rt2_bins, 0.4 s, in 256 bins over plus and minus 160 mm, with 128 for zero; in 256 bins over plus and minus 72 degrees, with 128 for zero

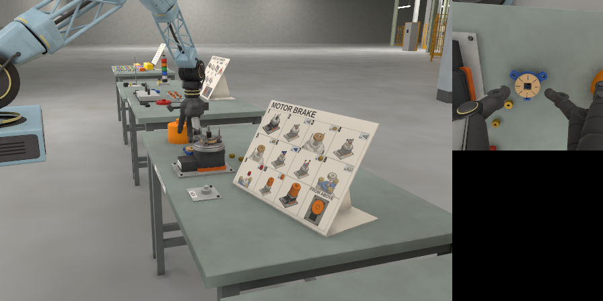R 713 371 60, 0 0 -100, 12 99 0, 68, tips 0 -47 176, 30 125 157, 0 45 178, -30 123 159. Base. Camera 186 -1097 472, 40 87 -28, 91 -42 0

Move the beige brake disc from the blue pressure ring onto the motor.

0 127 128 113 128 128 128 140 128 128 128 128 128 128 128 128 128 128 128 128 128 128 128
